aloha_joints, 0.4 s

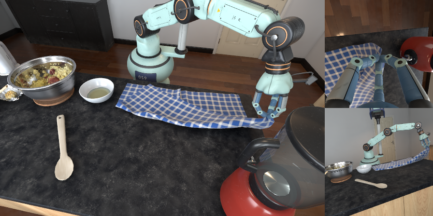R joints -47 53 36 -5 66 82, 521 551 175, 24 25 -94, 81 -58 5, 2, tips 0 -7 146, 4 6 146, -11 6 145. Torso joints 292. Camera 944 243 570, -69 -9 -72, -17 99 3
[-0.818, 0.927, 0.630, -0.087, 1.147, 1.432, 0.01, 0.000, -0.007, 0.146, 0.004, 0.006, 0.146, -0.011, 0.006, 0.145, 0.292]

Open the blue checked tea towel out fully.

[-0.757, 0.989, 0.686, -0.091, 0.820, 1.388, 0.20, 0.000, 0.019, 0.128, -0.023, -0.014, 0.120, 0.017, -0.010, 0.123, 0.292]
